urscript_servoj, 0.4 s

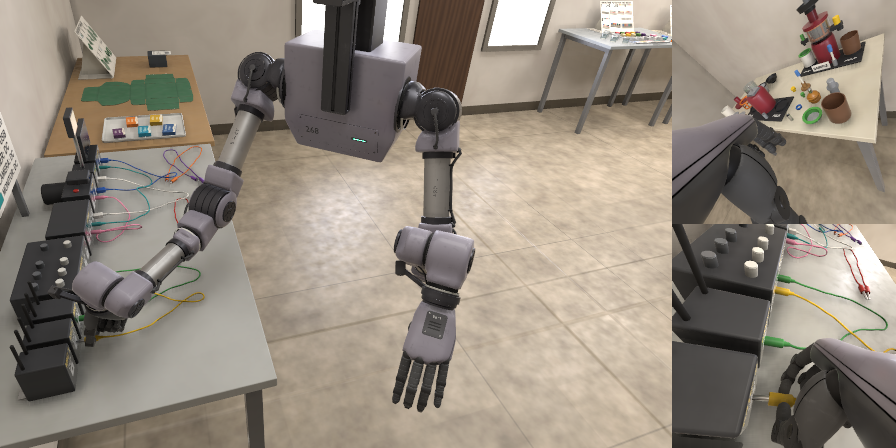R joints 38 3 48 -16 -96 163, 579 -383 31, 43 -11 -90, -86 -36 -36, 1, tips 15 34 108, 22 55 109, 5 45 62, -12 43 56, -28 40 51. L joints 19 13 118 12 -99 6, 521 322 222, 0 0 -100, -100 0 0, 96, tips 15 12 123, 26 -106 124, 5 -106 125, -16 -106 122, -40 -102 103. Torso joints 549. Base. Camera 1071 344 897, -78 -26 -57, -36 93 6
servoj([0.6674, 0.0486, 0.8402, -0.2821, -1.6790, 2.8390]) # right
rq_move(251) # right
set_thumb([0.015, 0.034, 0.108]) # right
set_index([0.022, 0.055, 0.109]) # right
set_middle([0.005, 0.045, 0.062]) # right
set_ring([-0.012, 0.043, 0.056]) # right
set_little([-0.028, 0.040, 0.051]) # right
servoj([0.3251, 0.2276, 2.0545, 0.2182, -1.7223, 0.1066]) # left
rq_move(0) # left
set_thumb([0.015, 0.012, 0.123]) # left
set_index([0.026, -0.106, 0.124]) # left
set_middle([0.005, -0.106, 0.125]) # left
set_ring([-0.016, -0.106, 0.122]) # left
set_little([-0.040, -0.102, 0.103]) # left
set_torso([0.549])
set_base([0.000, 0.000, 0.0000])

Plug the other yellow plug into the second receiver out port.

servoj([0.6754, 0.0521, 0.8321, -0.2808, -1.6776, 2.8368]) # right
rq_move(253) # right
set_thumb([0.020, 0.052, 0.099]) # right
set_index([0.021, 0.039, 0.098]) # right
servoj([0.3266, 0.2248, 2.0531, 0.2161, -1.7221, 0.1054]) # left
set_index([0.026, -0.105, 0.124]) # left
